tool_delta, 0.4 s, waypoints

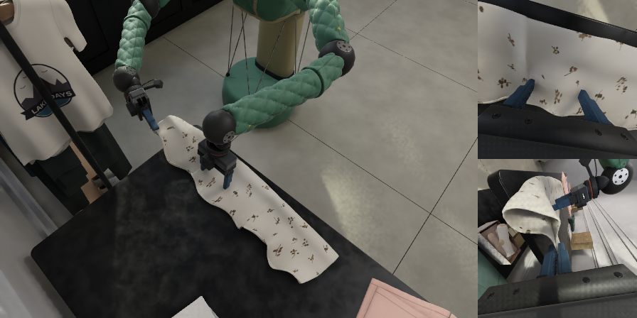R -256 789 635, 54 22 -81, 12 -97 -19, 5. L -60 829 483, -10 99 -11, 74 0 -68, 86. Camera 1680, 1 84 55, 100 -2 0

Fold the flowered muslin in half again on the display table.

R511580523500500500495 L500500502
